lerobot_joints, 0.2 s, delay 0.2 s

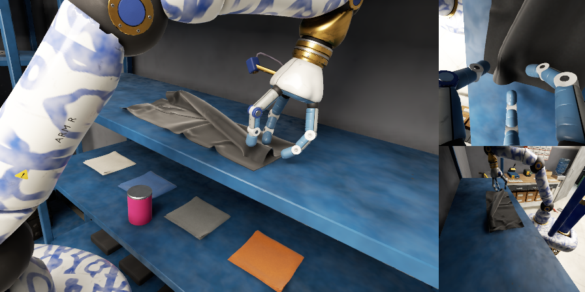R joints -11 25 13 62 -2 109 1, 462 151 1253, -27 -5 -96, 89 37 -27, 56, tips 0 -44 146, 28 16 147, -28 16 147. Torso joints 592. Camera 295 -276 1424, 15 91 -39, 99 -13 10
{"j1.pos": -10.9, "j2.pos": 25.4, "j3.pos": 13.4, "j4.pos": 62.0, "j5.pos": -2.0, "j6.pos": 108.5, "j7.pos": 1.3, "grip.pos": 40, "thumb_x.pos": 0.0, "thumb_y.pos": -44.4, "thumb_z.pos": 146.2, "index_x.pos": 27.6, "index_y.pos": 16.3, "index_z.pos": 146.8, "middle_x.pos": -27.7, "middle_y.pos": 15.7, "middle_z.pos": 146.8, "t1.pos": 591.5}

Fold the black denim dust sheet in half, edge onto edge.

{"j1.pos": 0.5, "j2.pos": 24.5, "j3.pos": 15.9, "j4.pos": 64.6, "j5.pos": 11.8, "j6.pos": 108.1, "j7.pos": -14.1, "grip.pos": 40, "thumb_x.pos": 0.0, "thumb_y.pos": -44.6, "thumb_z.pos": 146.1, "index_x.pos": 27.7, "index_y.pos": 16.4, "index_z.pos": 146.8, "middle_x.pos": -28.0, "middle_y.pos": 15.8, "middle_z.pos": 146.9, "t1.pos": 591.6}
